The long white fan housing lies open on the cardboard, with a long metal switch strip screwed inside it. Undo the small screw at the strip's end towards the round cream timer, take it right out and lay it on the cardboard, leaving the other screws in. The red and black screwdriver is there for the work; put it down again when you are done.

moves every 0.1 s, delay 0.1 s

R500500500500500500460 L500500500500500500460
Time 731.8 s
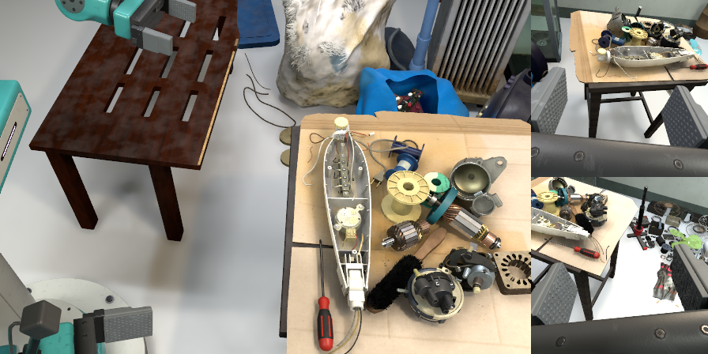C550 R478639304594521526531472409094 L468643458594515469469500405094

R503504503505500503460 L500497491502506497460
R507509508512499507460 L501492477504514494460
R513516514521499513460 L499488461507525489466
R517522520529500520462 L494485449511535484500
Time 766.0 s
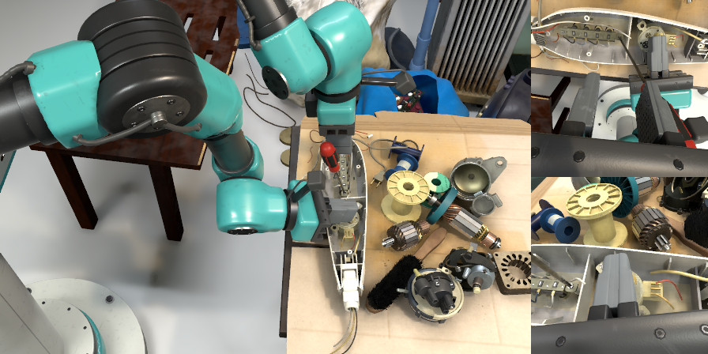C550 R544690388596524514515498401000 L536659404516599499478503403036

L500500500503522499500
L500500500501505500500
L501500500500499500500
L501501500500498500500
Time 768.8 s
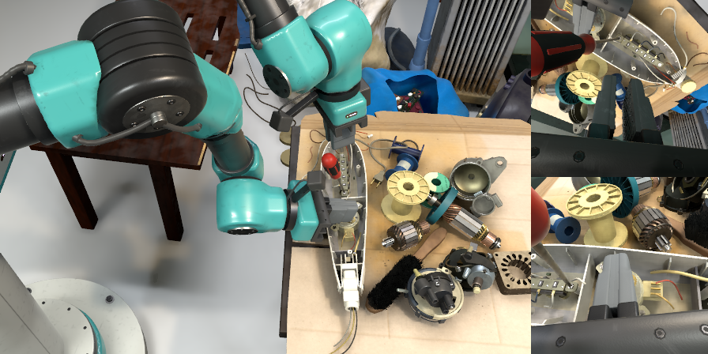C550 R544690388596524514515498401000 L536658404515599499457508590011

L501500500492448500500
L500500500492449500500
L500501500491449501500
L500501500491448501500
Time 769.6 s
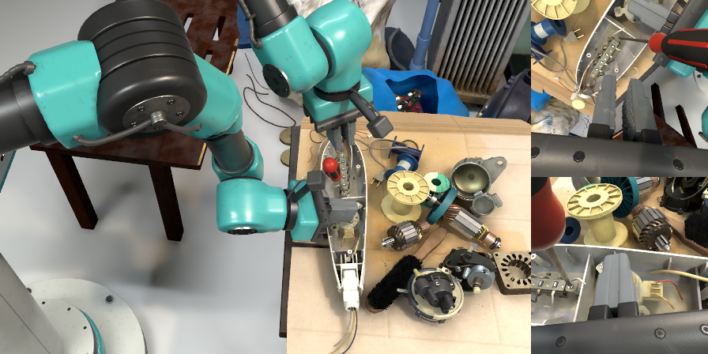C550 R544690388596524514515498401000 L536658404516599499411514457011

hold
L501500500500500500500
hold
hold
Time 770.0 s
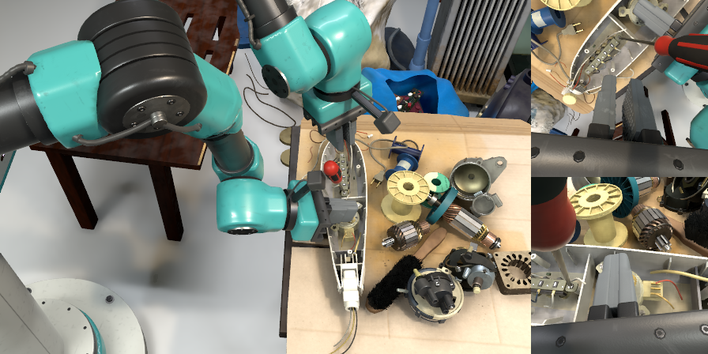C550 R544690388596524514515498401000 L536658404516599499414514451011

hold
hold
L500499500502511500531
L500498500504525500500
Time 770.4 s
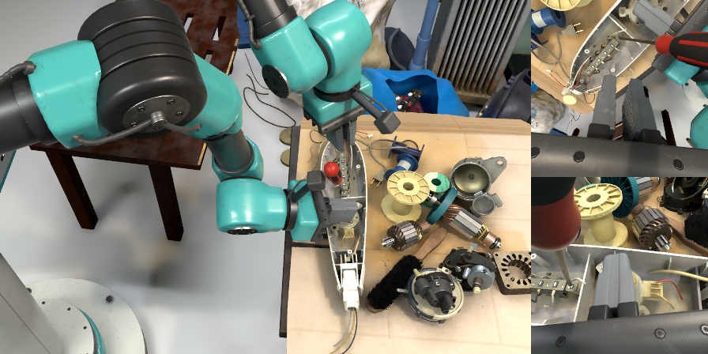C550 R544690388596524514515498401000 L536658404516599499413514453012

L500497500506536499500
L499495500507544499500
L499493500507549500500
L499493500508549500500
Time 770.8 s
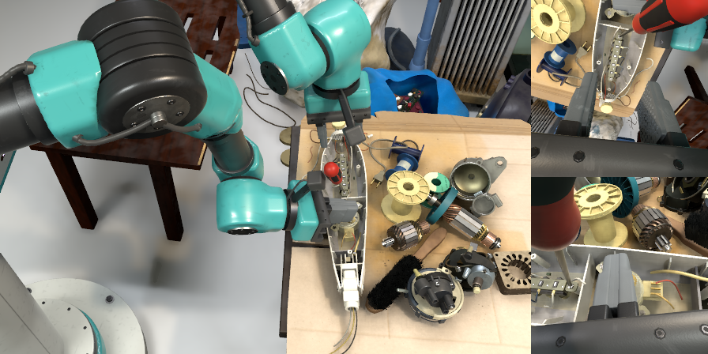C550 R544690388596524514515498401000 L536656404516599499402516511042

L499492500508550499500
L499492500508549499500
L499491500508550500500
L498492498508549500500
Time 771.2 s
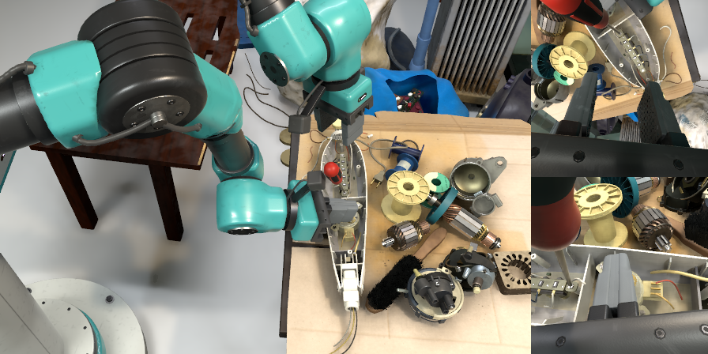C550 R544690388596524514515498401000 L535653404516599499438511577042

L498491497508549499500
L498491494508551499500
L497492492508551500500
L497494489509552500500
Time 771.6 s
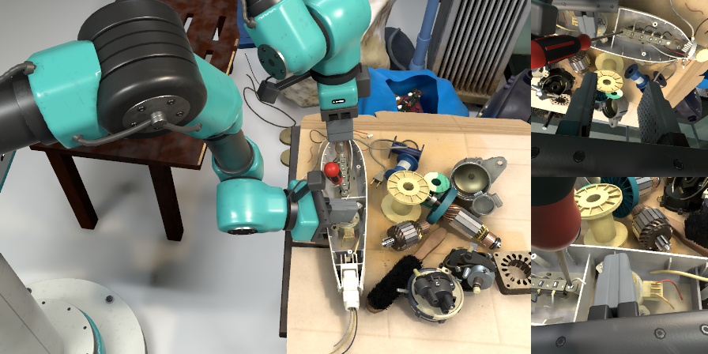C550 R544690388596524514515498401000 L534649402516599499508500600042

L497495488509552499500
L497496487508554499500
R498509499 L497497486508555500500
L497499484509554500500
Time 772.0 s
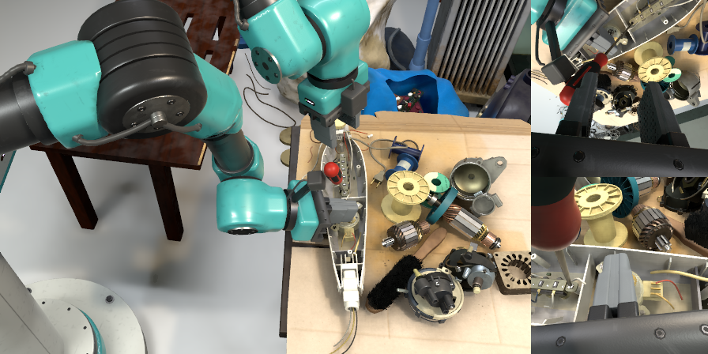C550 R544690388596524514515498401000 L533646396516599499578488561042

L497501485509553499500
L497501486509555499500
L497501486509555499500
L498502488508554499500
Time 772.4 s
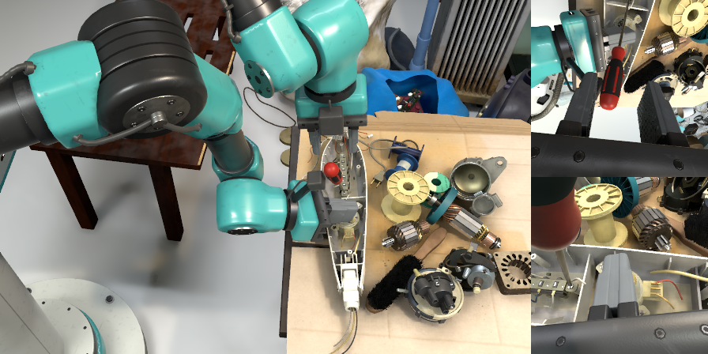C550 R544690388596524514515498401000 L531646390516599500597484482042

L499503490508555500500
L500504492509552500500
L500505493508551499500
L500505496506543499500
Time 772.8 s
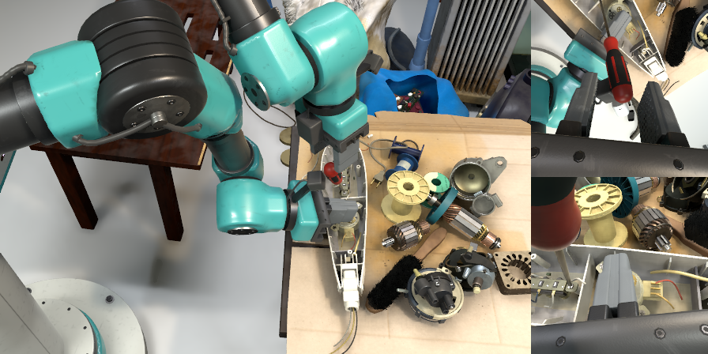C550 R544690388596524514515498401000 L531648385516599500553491415042

L500503499505531499500
L500502500503518500500
L501500500501506500500
L501500500
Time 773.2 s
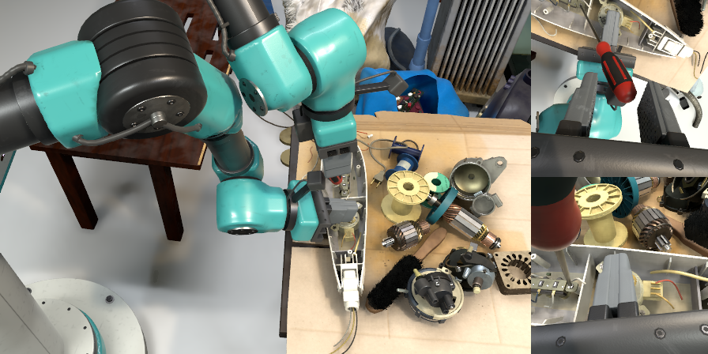C550 R544690388596524514515498401000 L531649385516599499516497401042

hold
L500501500500500500497
L501504500500500500496
L502507500500500500509
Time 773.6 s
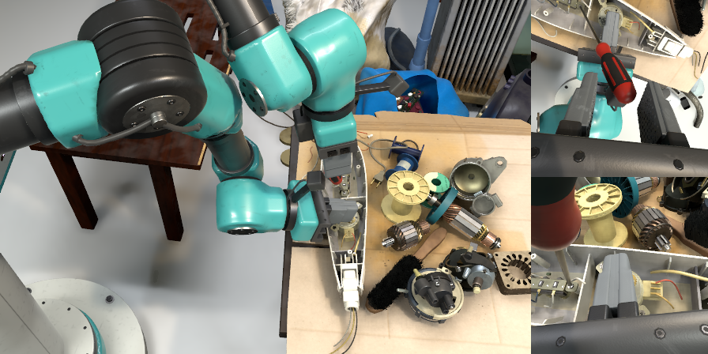C550 R544690388596524514515498401000 L531649385516599499515497401038

L502509500
L502510500
L501510502
L500509503501499501500
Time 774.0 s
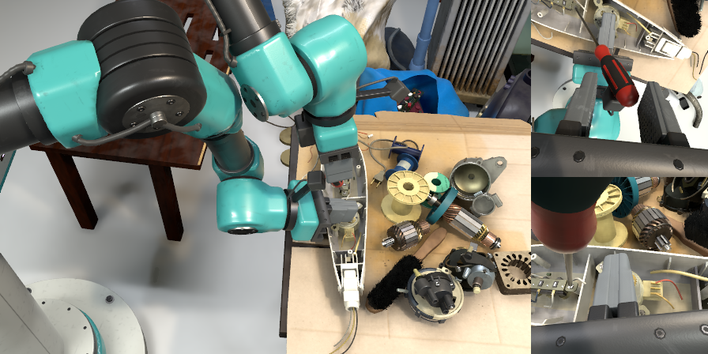C550 R544690388596525514515498401000 L532651384517599498515496401042

hold
hold
L501508504
hold
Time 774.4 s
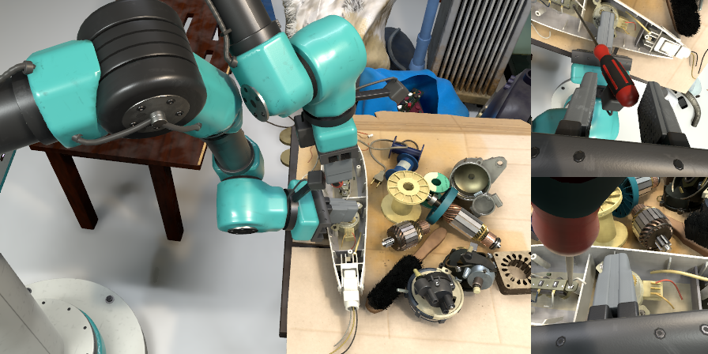C550 R544690388596525514515498401000 L531651383517599497515495401042

hold
hold
hold
hold
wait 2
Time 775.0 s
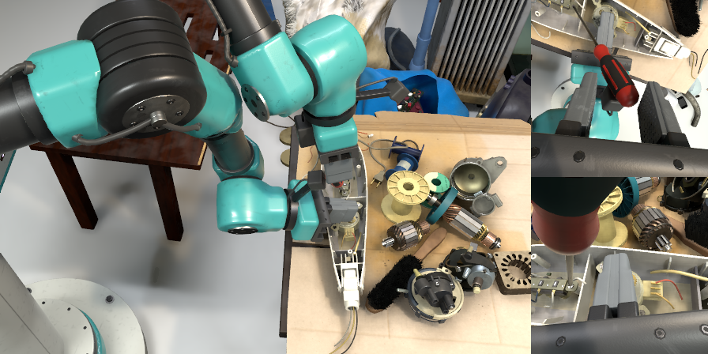C550 R544690388596525514515498401000 L532651384517599497515495401042

hold
hold
hold
hold
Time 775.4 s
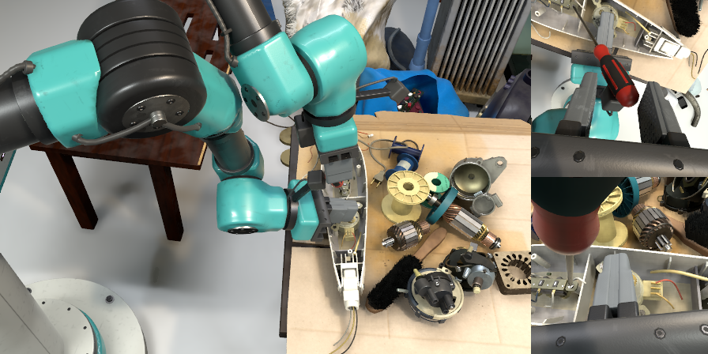C550 R544690388596525514515498401000 L532651384517599497515495401042

hold
hold
hold
hold
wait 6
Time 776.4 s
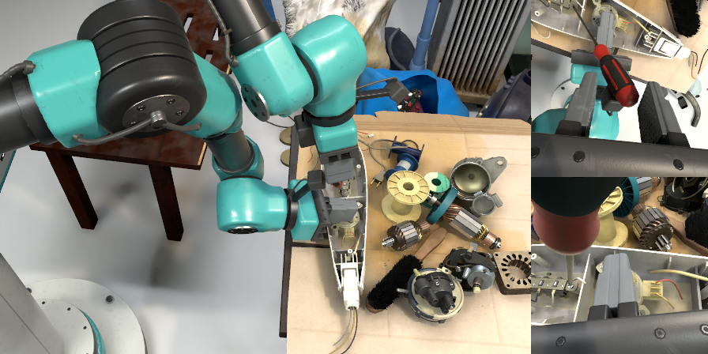C550 R544690388596525514515498401000 L532651384517599497515495401042

hold
hold
hold
hold
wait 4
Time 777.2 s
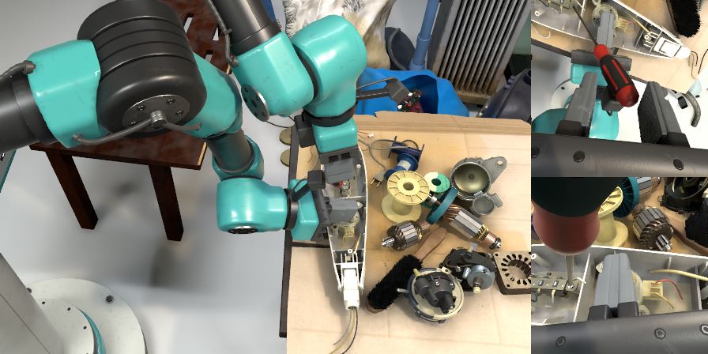C550 R544690388596525514515498401000 L532651384517599497515495401042

hold
hold
hold
hold
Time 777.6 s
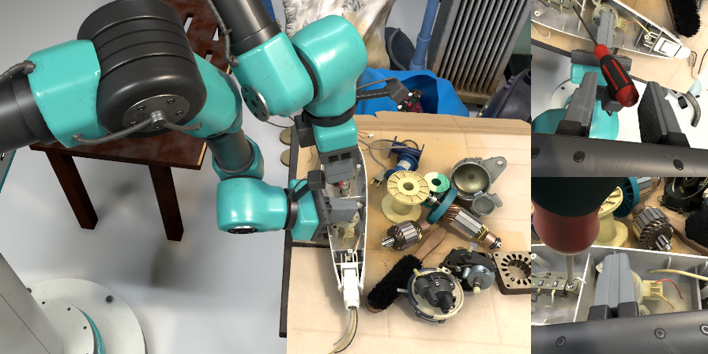C550 R544690388596525514515498401000 L532651384517599497515495401042

hold
hold
hold
hold
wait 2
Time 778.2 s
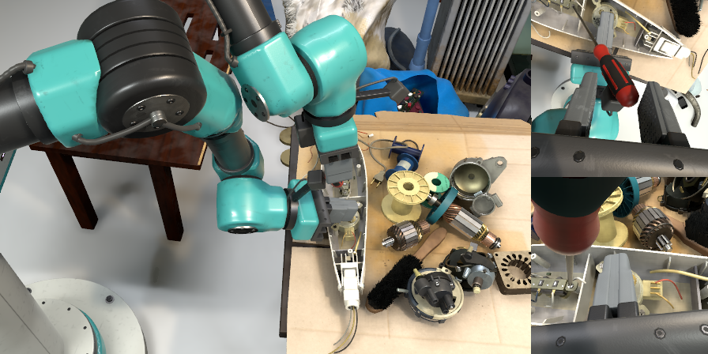C550 R544690388596525514515498401000 L532651384517599497515495401042

hold
hold
hold
hold
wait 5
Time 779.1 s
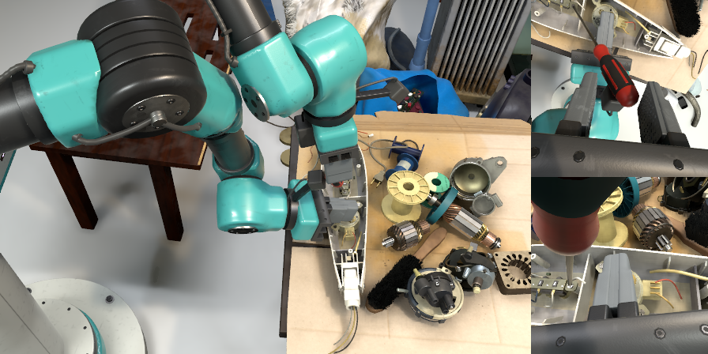C550 R544690388596525514515498401000 L532651384517599497515495401042

hold
hold
hold
hold
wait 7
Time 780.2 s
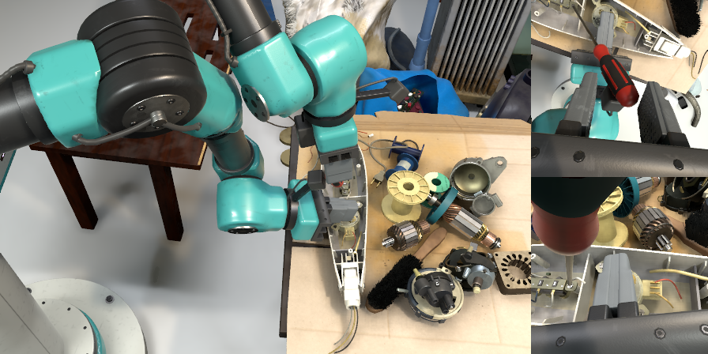C550 R544690388596525514515498401000 L532651384517599497515495401042

hold
hold
hold
hold
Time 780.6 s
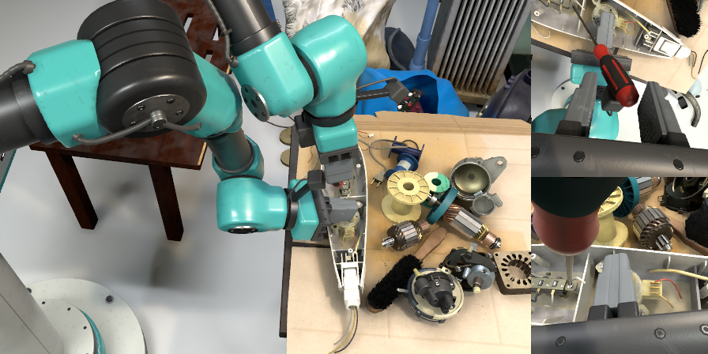C550 R544690388596525514515498401000 L532651384517599497515495401042

hold
hold
hold
hold
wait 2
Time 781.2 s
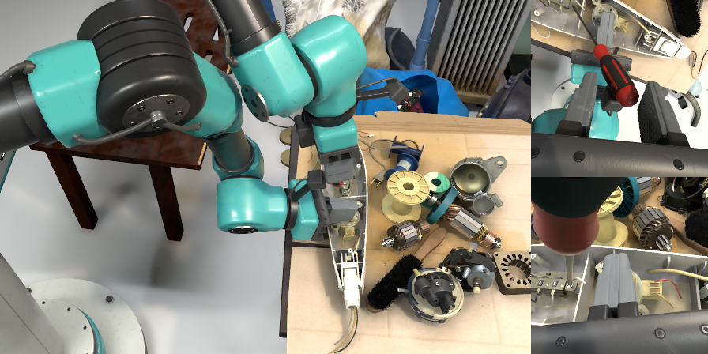C550 R544690388596525514515498401000 L532651384517599497515495401042

hold
hold
hold
hold
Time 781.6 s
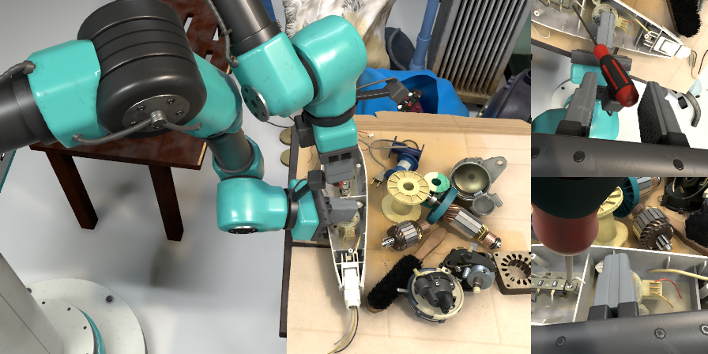C550 R544690388596525514515498401000 L532651384517599497515495401042

hold
hold
hold
hold
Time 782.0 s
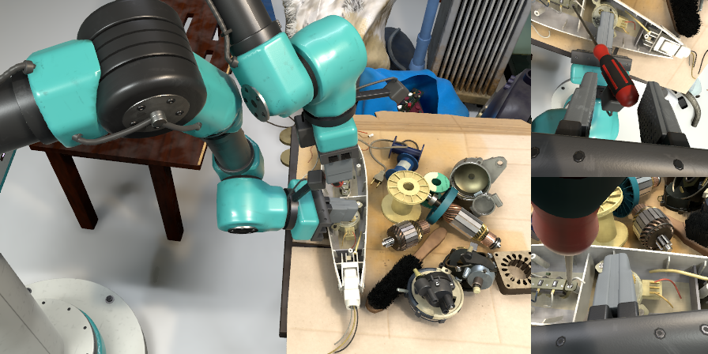C550 R544690388596525514515498401000 L532651384517599497515495401042

hold
hold
hold
hold
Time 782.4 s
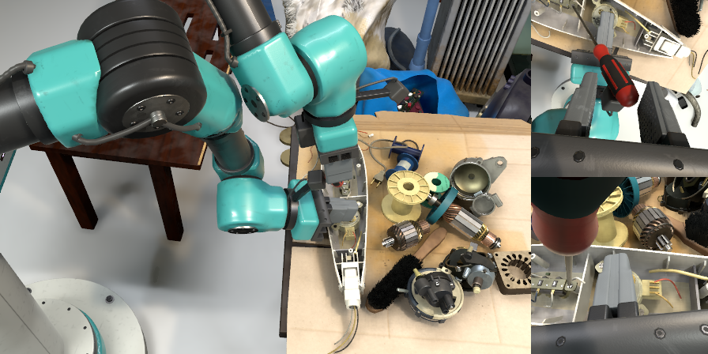C550 R544690388596525514515498401000 L532651384517599497515495401042

hold
hold
hold
hold
hold
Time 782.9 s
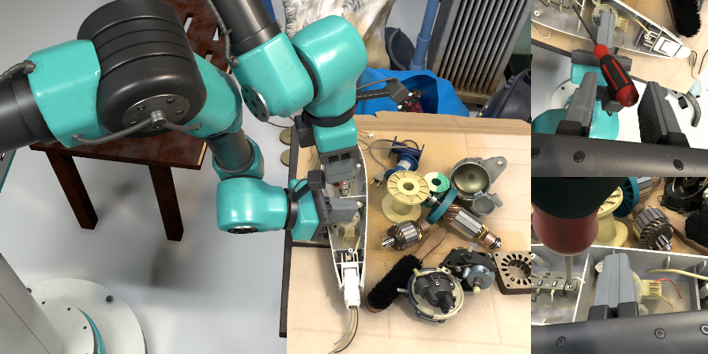C550 R544690388596525514515498401000 L532651384517599498515495401042

hold
hold
hold
hold
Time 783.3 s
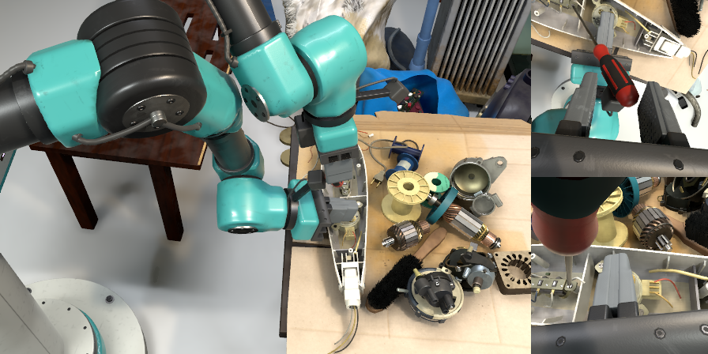C550 R544690388596525514515498401000 L532651384517599497515495401042

hold
hold
hold
hold
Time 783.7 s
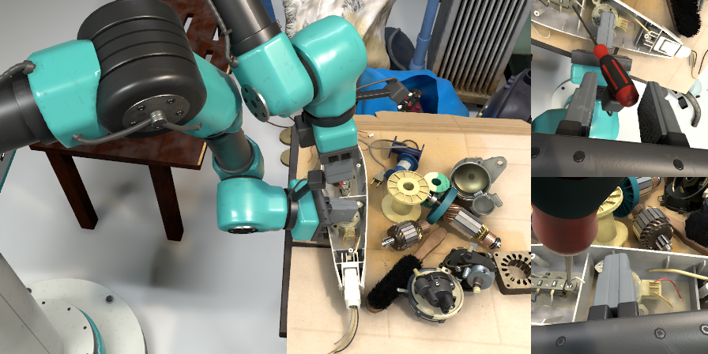C550 R544690388596525514515498401000 L532651384517599498515495401042

hold
hold
hold
hold
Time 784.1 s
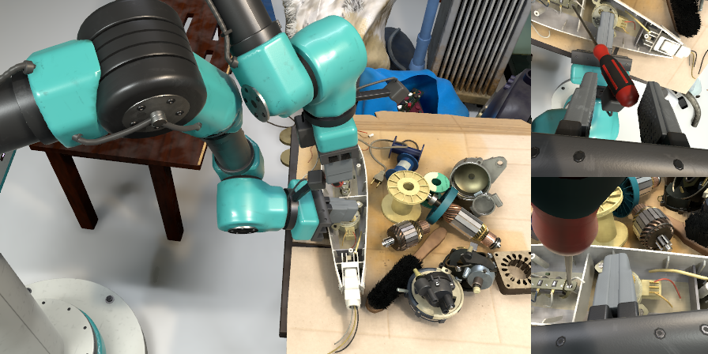C550 R544690388596525514515498401000 L532651384517599498515495401042

hold
hold
hold
hold
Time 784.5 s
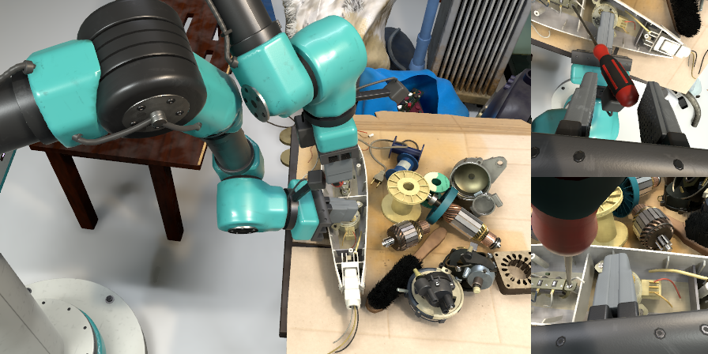C550 R544690388596525514515498401000 L532651384517599498515495401042

hold
hold
hold
hold
hold
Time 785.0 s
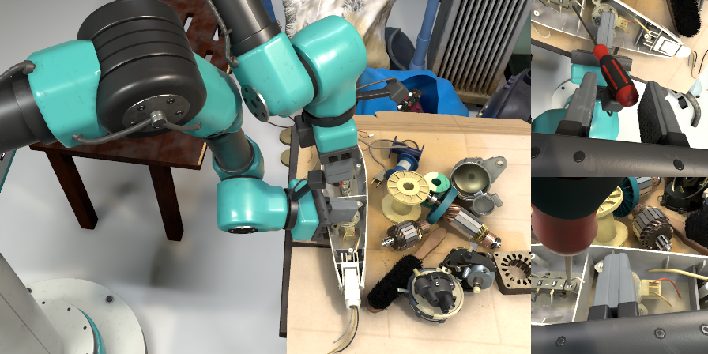C550 R544690388596525514515498401000 L532651384517599498515495401042

hold
hold
hold
hold
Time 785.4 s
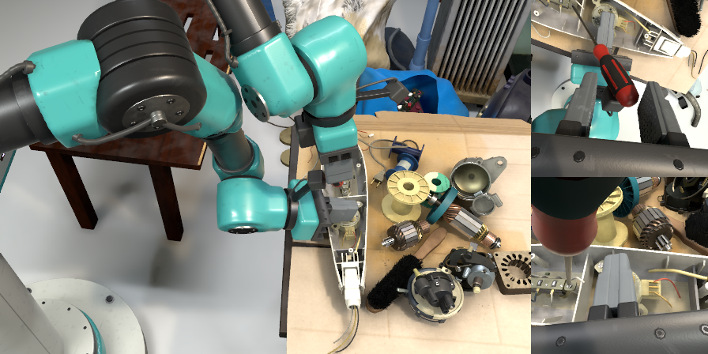C550 R544690388596525514515498401000 L532651384517599498515495401042

hold
hold
hold
hold
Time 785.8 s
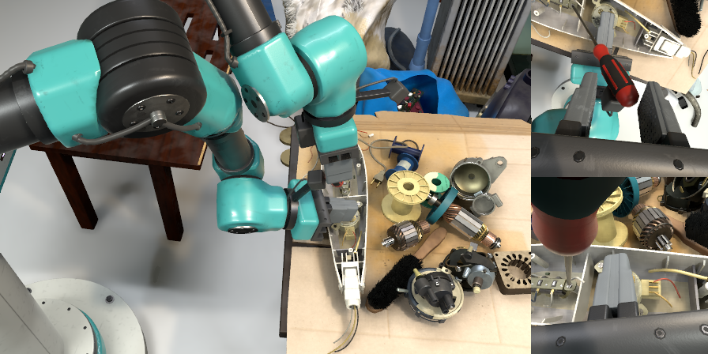C550 R544690388596525514515498401000 L532651384517599498515495401042

hold
hold
hold
hold
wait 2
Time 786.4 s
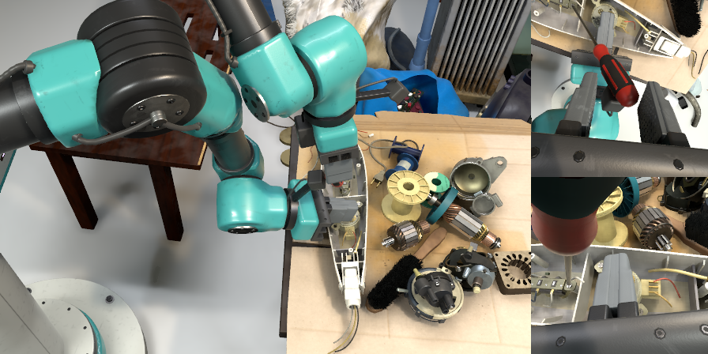C550 R544690388596525514515498401000 L532651384517599498515495401042

hold
hold
hold
hold
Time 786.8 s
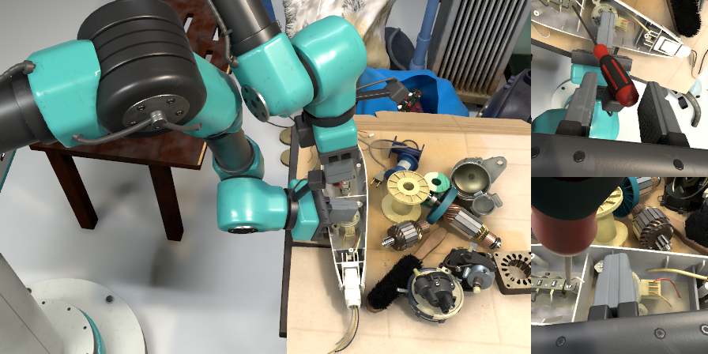C550 R544690388596525514515498401000 L532651384517599498515495401042

hold
L500503504502499501504
L500500506
L501498506
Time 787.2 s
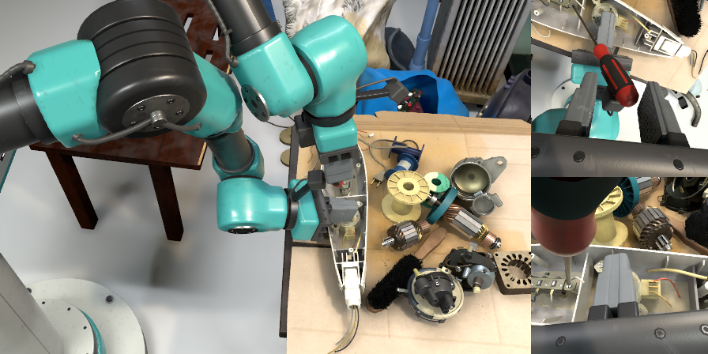C550 R544690388596525514515498401000 L531651384516599498516495401046

L500497505
L500497504501500500500
L500497503501500500506
L500496501
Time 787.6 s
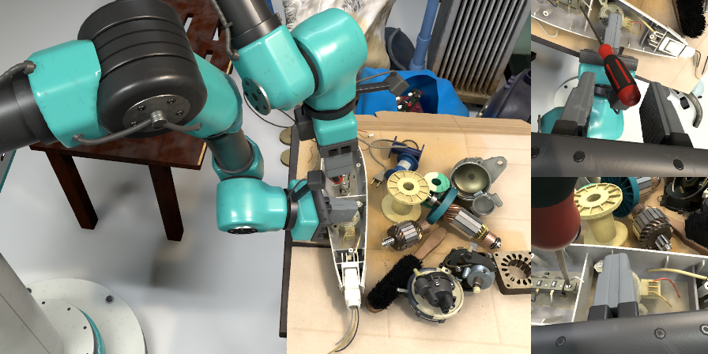C550 R544690388596525514515498401000 L531650386516599499516496401046

L500495498500500500508
L499497496
L499499495
hold
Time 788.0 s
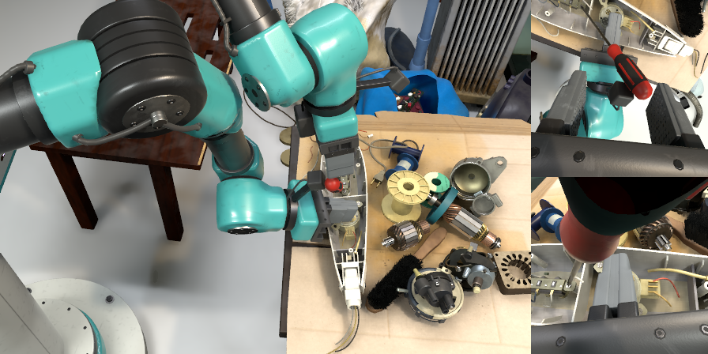C550 R544690388596524514515498401000 L531648386516599499516497401060

L500500499
hold
hold
hold
